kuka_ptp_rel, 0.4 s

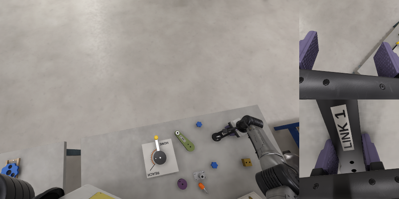R joints 41 32 -68 36 -106 57 -135, 515 -414 16, -6 6 -100, 71 70 0, 40. L joints 70 119 -25 126 -58 69 -7, 282 450 787, 76 -19 -62, -40 -89 -21, 94. Torso joints 625. Base. Head 20 69. Camera 212 19 898, 34 12 -93, 34 -94 0

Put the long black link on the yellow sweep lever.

R: PTP_REL {A1 -0.03, A2 3.42, A3 -0.59, A4 6.95, A5 -0.84, A6 1.66, A7 4.04}
R: GRIP(29.5)
L: PTP_REL {A1 0.01, A2 0.00, A3 -0.03, A4 0.11, A5 -0.02, A6 -0.09, A7 0.11}
